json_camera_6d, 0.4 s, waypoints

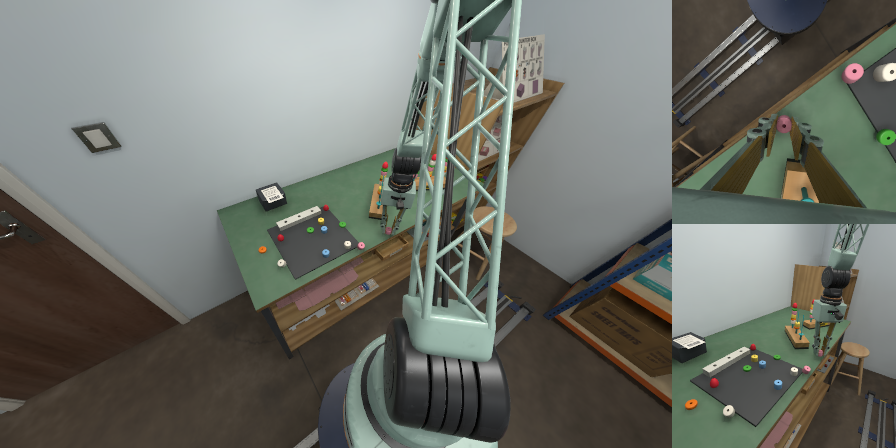R 239 19 1012, 0 69 72, -98 -16 15, 26. Camera 785, 0 -69 -72
{"arm": {"position": [0.239, 0.019, 1.012], "rotation": [-0.220, 0.705, -0.674, -0.976, -0.159, 0.152], "gripper": 0.026}}

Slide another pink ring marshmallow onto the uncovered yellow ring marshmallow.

{"arm": {"position": [0.237, -0.084, 0.949], "rotation": [-0.220, 0.704, -0.676, -0.975, -0.159, 0.152], "gripper": 0.022}}
